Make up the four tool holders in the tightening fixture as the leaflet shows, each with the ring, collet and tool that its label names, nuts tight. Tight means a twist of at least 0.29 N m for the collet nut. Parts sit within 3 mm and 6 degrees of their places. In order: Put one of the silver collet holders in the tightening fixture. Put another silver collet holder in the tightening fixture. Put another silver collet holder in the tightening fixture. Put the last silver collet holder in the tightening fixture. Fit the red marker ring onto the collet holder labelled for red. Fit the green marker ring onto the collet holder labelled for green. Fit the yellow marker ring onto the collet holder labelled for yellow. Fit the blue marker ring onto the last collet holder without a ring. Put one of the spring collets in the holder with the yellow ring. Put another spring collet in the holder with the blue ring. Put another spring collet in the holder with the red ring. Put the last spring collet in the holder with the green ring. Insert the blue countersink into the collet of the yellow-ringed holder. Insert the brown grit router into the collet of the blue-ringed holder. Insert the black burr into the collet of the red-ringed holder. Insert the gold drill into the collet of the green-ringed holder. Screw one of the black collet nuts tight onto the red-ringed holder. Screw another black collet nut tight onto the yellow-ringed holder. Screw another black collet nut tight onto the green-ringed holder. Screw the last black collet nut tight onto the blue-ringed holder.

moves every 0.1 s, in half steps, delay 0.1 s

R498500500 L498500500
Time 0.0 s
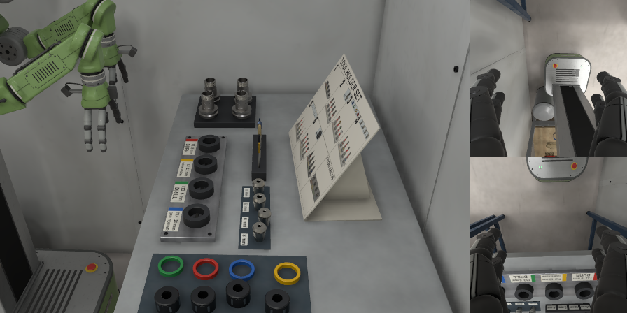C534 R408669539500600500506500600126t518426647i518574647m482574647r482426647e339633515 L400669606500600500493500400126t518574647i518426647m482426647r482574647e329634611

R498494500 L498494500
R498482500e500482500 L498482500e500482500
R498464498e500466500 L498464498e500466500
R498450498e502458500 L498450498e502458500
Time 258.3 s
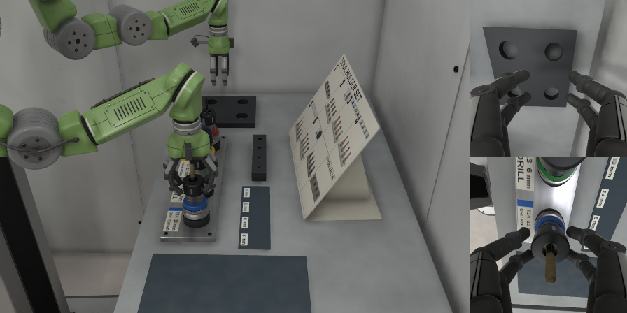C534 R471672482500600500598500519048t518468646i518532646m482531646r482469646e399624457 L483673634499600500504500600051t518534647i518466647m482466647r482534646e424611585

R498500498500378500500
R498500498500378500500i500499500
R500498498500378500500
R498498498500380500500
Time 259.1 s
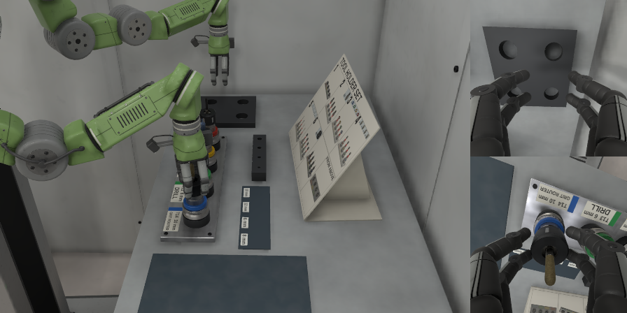C534 R471672482501600500461500592047t518469646i518531646m482531646r482469646e401631458 L483673634499600500504500600051t518534647i518466647m482466647r482534646e424611585

R498498498498378500500e504500501
R498498498500378500500e504500499
R498498498500380500500e502498500
R497500496500378500500e502500500
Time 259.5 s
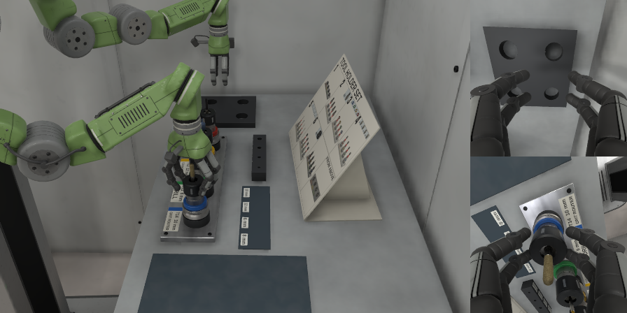C534 R471672482500600500404500527047t518469646i518531646m482531646r482469646e401631458 L483673634499600500504500600051t518534647i518466647m482466647r482534646e424610585

R497498496500378500500t500504500i500495500m500496500r500505500e502500500
R498500498500378500500e502502500
R498500498500406498500t500504500m500496500
R498500498500452498500t500504500i500495500m500496500r500499500
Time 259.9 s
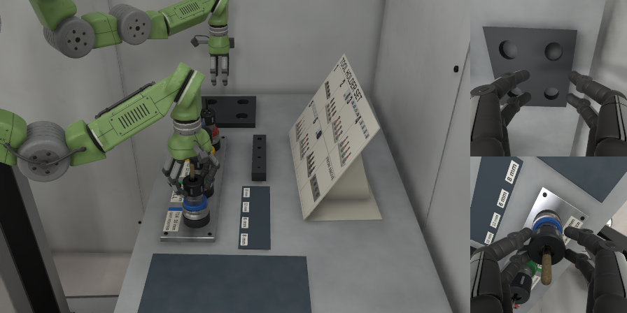C534 R471672482500600500418500442041t518472646i518528646m482529646r482471646e401631458 L483673634499600500504500600051t518534647i518466647m482466647r482534646e424610585

Rt500499500m500496500
Ri500496500m500496500
Ri500496500m500496500
R498498498i500495500m500496500
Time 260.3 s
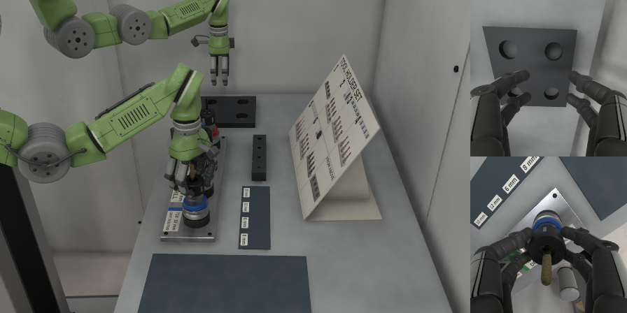C534 R471672482501600500432500426036t518471646i518523646m482524646r482470647e401632458 L483673634499600500504500600051t518534647i518466647m482466647r482534646e424610585

R498498498500508500500t500505499i500494498m500494498r500508498
R498498498502550500500t500515496i500481493m500482493r500521494
R500498498502594500500t500524492i500470486m500470487r500533488
R498498498500618500500t500526490i500465482m500466483r500537484
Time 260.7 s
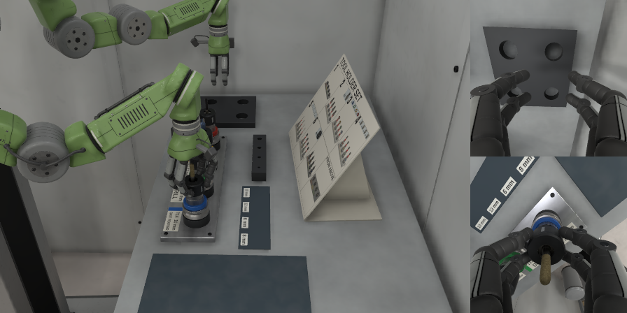C534 R471672482500600500422500437032t518473646i518521646m482522646r482472646e401631458 L483673634499600500504500600051t518534647i518466647m482466647r482534646e424610585

R498498498500622500500t500525489i500463480m500463481r500538482
R500498498500622500500
R499498496500622500500t499524490
R499498496500622500500
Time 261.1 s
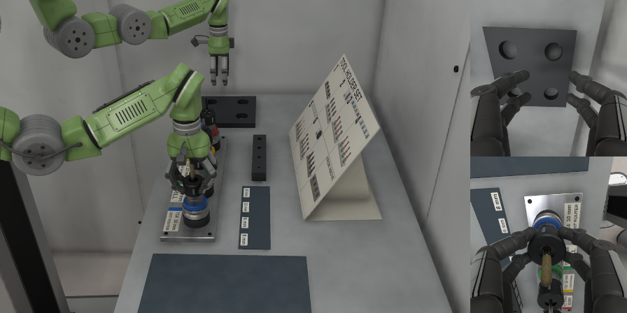C534 R471672483500600500402500519028t519476645i518520646m482521645r482474646e400627458 L483673634499600500504500600051t518534647i518466647m482466647r482534646e424610585

R499498496500622500500
R499498494500622498500
R497498494500622498500
R497498494500622500500e500492500
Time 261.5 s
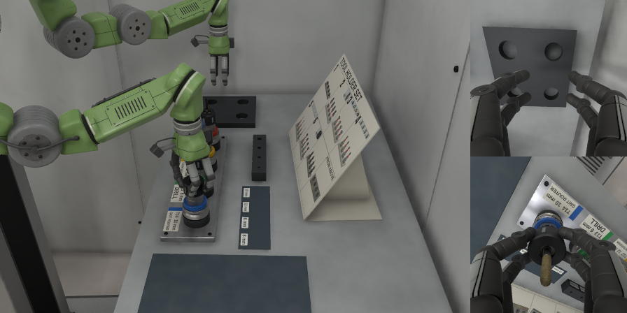C534 R471672483500600500453500588028t519476645i518520646m482521645r482474646e399622457 L483673634499600500504500600051t518534647i518466647m482466647r482534646e424610585

R497498494500622500500e502500502
R497498494500622500500e502502502
R497498494500622500500e502500502
R497498494498622500500e502498502
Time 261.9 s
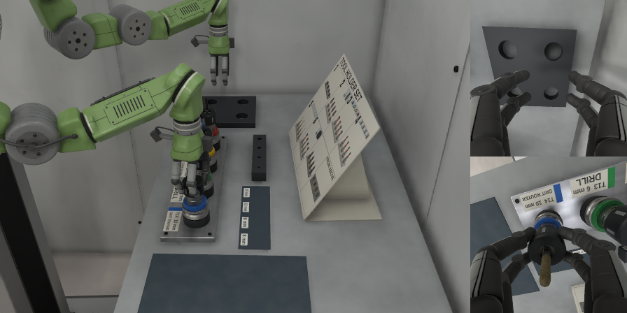C534 R471672483500600501539499592028t519476645i518520646m482521645r482474646e398621457 L483673634499600500504500600051t518534647i518466647m482466647r482534646e424610584

R495498495498622500500e504500501
R495498495500622500500e502500502
R495498495500622500500e502500500
R495498495500620502500e504500501
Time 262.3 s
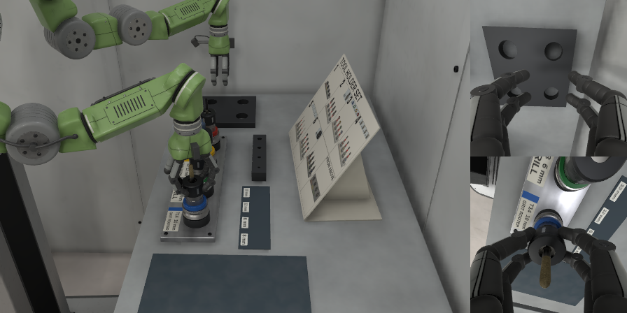C534 R471672483501600500596499527028t519476645i518520646m482521645r482474646e398621457 L483673634499600500504500600051t518534647i518466647m482466647r482534646e424610584

R493498495500620502500e504500501
R494498497500622500500e502500502
R494498497500616500500t499518494i500472487m500472488r501529489e502498502
R494498497500580500500t500506498i500490497m500490497r500511497
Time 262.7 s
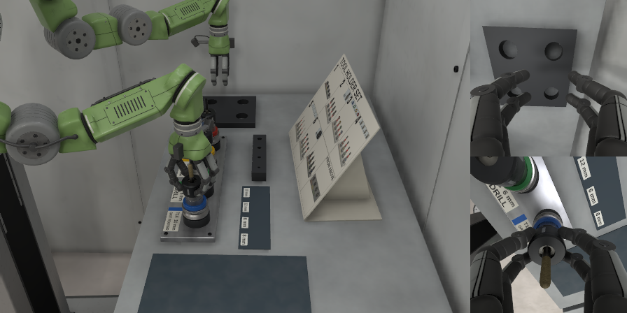C534 R471672482501600500582500442028t519476645i518520646m482521645r482474646e398621457 L483673634499600500504500600051t518534647i518466647m482466647r482534646e424610584

R496498497500540502500t500499500i500501500m500501500r500499500
R496498499500514502500t500499500i500501500m500501500
R496498499500496500500t500499500i500501500m500501500r500499500
R496500499500450500500t500499500i500501500m500501500r500498500
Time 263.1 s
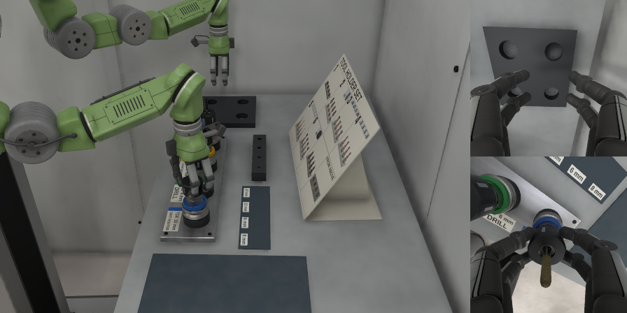C534 R471672482500600500553500415033t519474646i518523646m482523646r482472646e398620457 L483673634499600500504500600051t518534647i518466647m482466647r482534646e424610585

R496500497500404500500t500497500i500502500m500503500r500496500e506520501 Le502498502
R497500496500382500500t499497499i500501499r500498499
R498500498500378500500r500500499
R498498500500378500500t500500499i500498499r500501500
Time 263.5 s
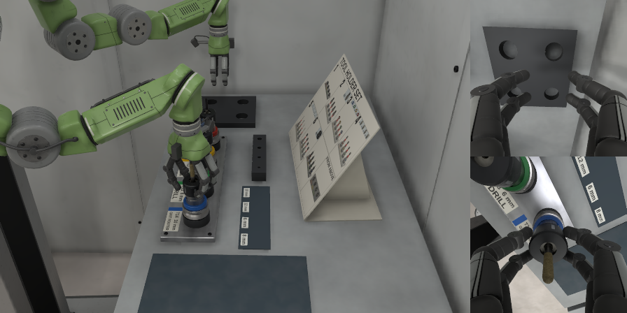C534 R471672482500600500590500457041t519471646i518528647m482526646r482469646e399623457 L483673634499600500504500600051t518534647i518466647m482466647r482534646e424610585

R496498499498378500500t500502500i500497499
R498498498498378500500
R498500498500378500500i500496499
R497500496500380500500i500495499
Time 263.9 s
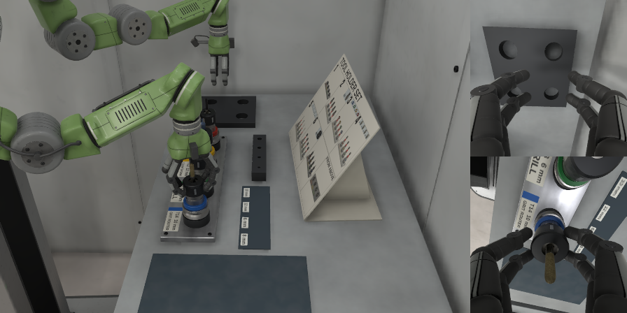C534 R471672482500600500584500554040t519472645i518528646m482527646r482470646e400627458 L483673634499600500504500600051t518534647i518466647m482466647r482534646e424610585

R497500496500380500500
R497498496500378500500m500499499
R496498497500378500500i500495499
R497498496500378500500e502504502
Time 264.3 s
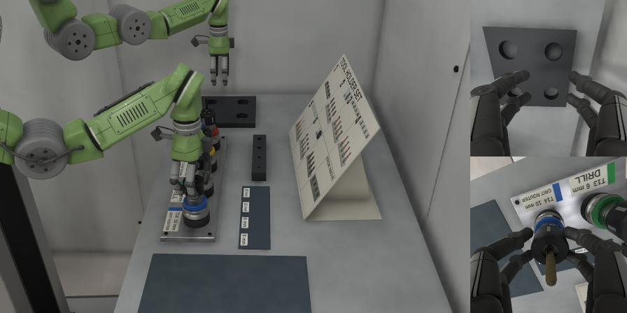C534 R471672482500600500523500597038t519472645i518527646m482528646r482470646e400630458 L483673634499600500504500600051t518534647i518466647m482466647r482534646e424610585

R498500498498378500500i500496500
R498500498498378500500m500498500e504502501
R497500496500378500500
R499498496500378500500i500498500e504500499
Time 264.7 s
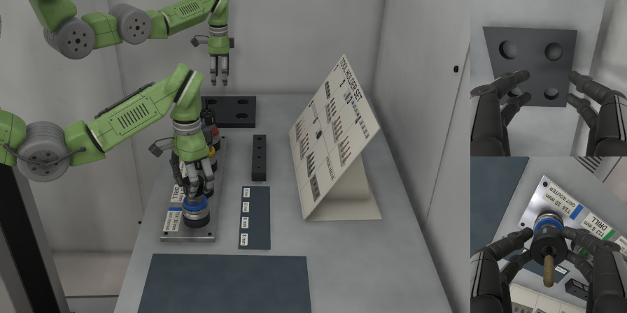C534 R471672482500600500430500571035t519472645i518524646m482527645r482470646e401632458 L483673634499600500504500600051t518534647i518466647m482466647r482534646e424610585

R500498498500378500500i500499500m500498500e500496500 Le502506502
R498498498500378500500
R498500498500378500500t500500502i500500501m500501501r500502501e502504502
R500498498500380498500t500502502i500501501m500502501r500499501e500496500 Le502500502
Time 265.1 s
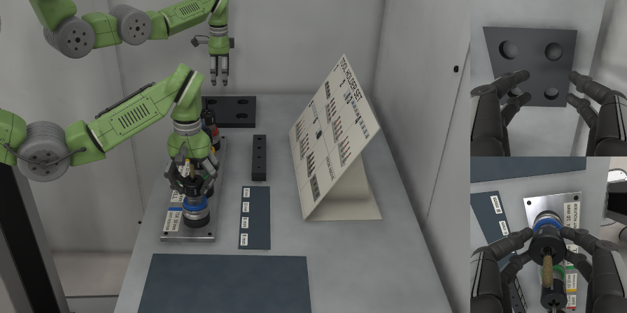C534 R471672482500600500400500501035t519472645i518523646m482526646r482470646e401632458 L483673634499600500504500600051t518534647i518466647m482466647r482534646e424610585

R498500498500386500500t500503501i500502500
R496500499500428500500t500505500i500501500m500502500r500499500
R498498498502472500500t500505498i500493498m500493498r500508498
Rt499515495i500477492m500477493r500524493
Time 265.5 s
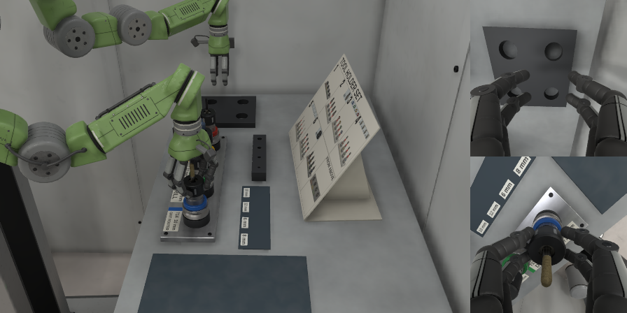C534 R471672482500600499426500433034t519474647i518525646m482528647r482469647e401632458 L483673634499600500504500600051t518534647i518466647m482466647r482534646e424611585

Rt499524490i500465484m500465485r500537485
hold
R496498499500510500500t499524489i500467483m500466484r500537483
R496498499500548500500t499525489i500466482m500465483r500538482
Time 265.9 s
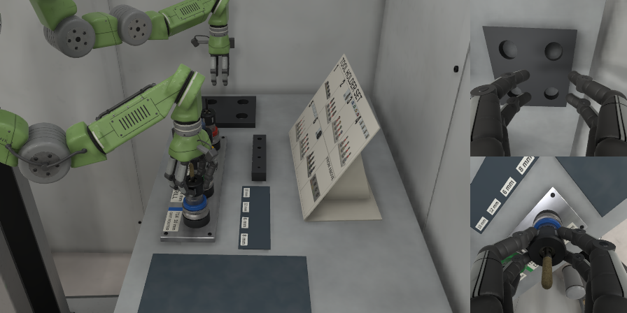C534 R471672482500600500427500431025t519478646i518519645m482523645r482473646e401632458 L483673634499600500504500600051t518534647i518466647m482466647r482534646e424611585

R496498499500588500500
R498498498500606500500r500538482
R498498498500608500500
R498498498500608498500
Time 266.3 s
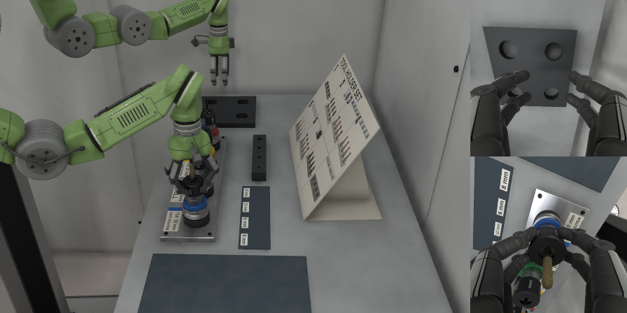C534 R471672482500600500401500487025t519479645i518519645m482523645r482474646e400628458 L483673634499600500504500600051t518534647i518466647m482466647r482534646e424610585

R498498498500608498500
R500498498500608500500
R500498498500608500500
R499496496500608500500
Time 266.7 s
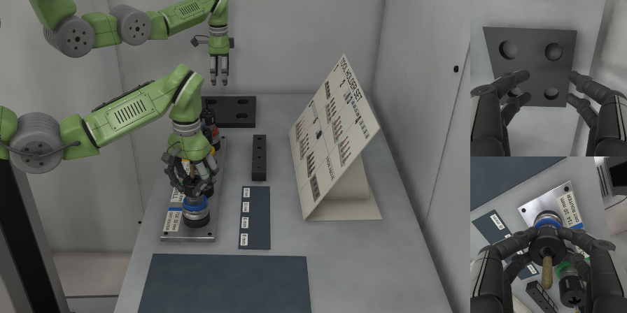C534 R471673483500600500421500561024t519479645i518519645m482523645r482474646e399624457 L483673634499600500504500600051t518534647i518466647m482466647r482534646e424610585

R499498496500608500500
R499498496500608500500
R497498496500608500500
R499498494500608500500e502496500
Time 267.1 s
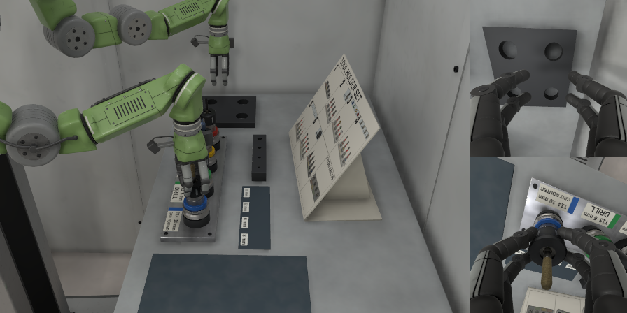C534 R471673483500600500478500598024t519479645i518519645m482523645r482474646e399621457 L483673634499600500504500600051t518534647i518466647m482466647r482534646e424610585

R499498494498606500500e502504502
R499498494498606500500e504504501
R497498494500604500500
R497498492500590500500e502502500 Le502498502
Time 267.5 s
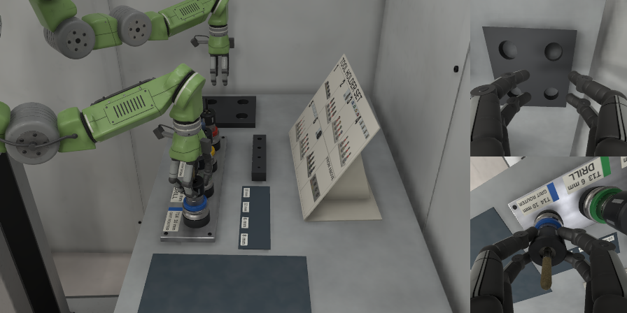C534 R471673483500600500553500585024t519479645i518519645m482523645r482474646e399621457 L483673634499600500504500600051t518534647i518466647m482466647r482534646e424611585

R497498492498576500500e504502501
R497498494498570500500e504506501 Le502496502
R497498494500568500500
R495498495500568502500
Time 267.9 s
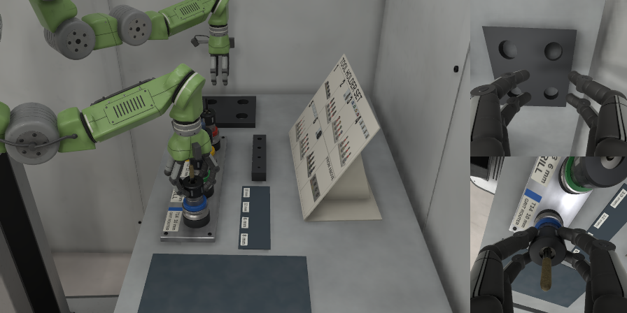C534 R471673483501600500592499540024t519479645i518519645m482523645r482474646e398621457 L483673634499600500504500600051t518534647i518466647m482466647r482534646e424610584

R495498495500568502500
R495498495498568500500
R495498495498568500500
R495498495500568500500
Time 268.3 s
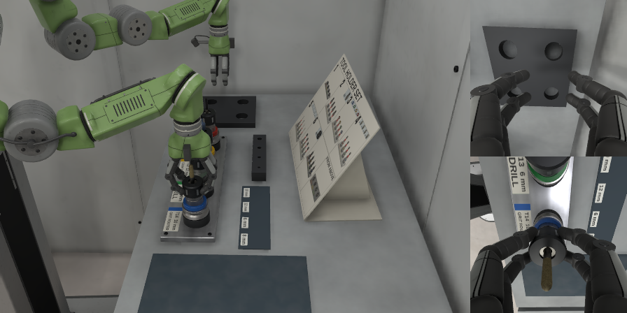C534 R472673483501600500600499491024t519479645i518519645m482523645r482474646e398618457 L483673634499600500504500600051t518534647i518466647m482466647r482534646e424610584

R495498495500564500500
R493498495500550502500
R493498495500534502500m500464482
R497498496500488498500
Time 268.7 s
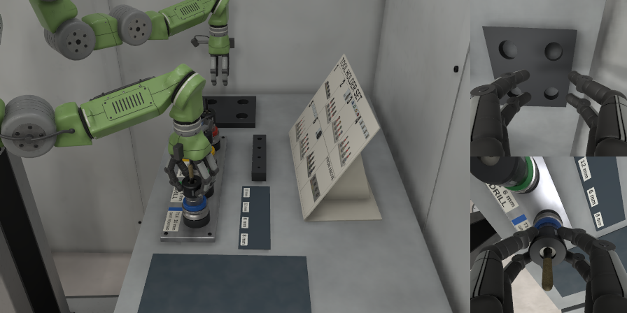C534 R471673483501600500587500451024t519479645i518519645m482524645r482474646e398616457 L483673634499600500504500600051t518534647i518466647m482466647r482534646e424610584

hold
R496498497500490500500
hold
hold
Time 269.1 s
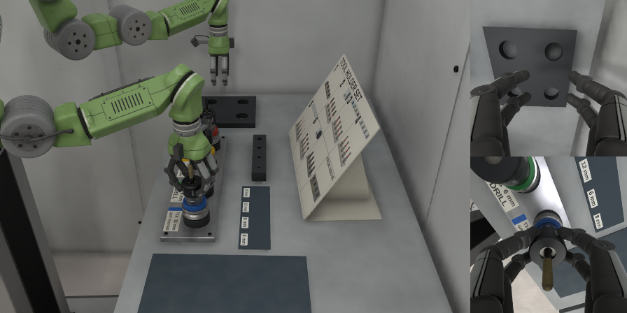C534 R471673483501600501589499455023t520480645i518519645m482524645r482474646e398616457 L483673634499600500504500600051t518534647i518466647m482466647r482534646e424610584

R497498496498500502500t499512495i500480492m500478492r500523492
R497496496t500501500i500498500m500498500r500502500e510502503
R497496496498498502500t500499500i500501500m500501500r500499500e508508503 Le502500502
R496492497
